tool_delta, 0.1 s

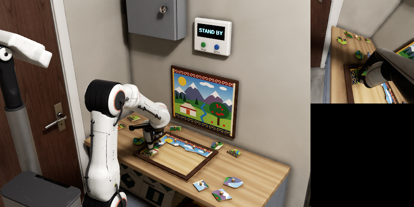R -67 904 1347, -1 100 5, -20 -5 98, 0, tips 21 52 177, 22 81 178, 9 62 96, -14 59 85, -30 57 77. Base. Camera 952, -2 45 90, 100 5 0

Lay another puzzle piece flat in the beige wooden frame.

R501501504500500500500t501505498i501495499m500500500r500500500l501500499 B500500500
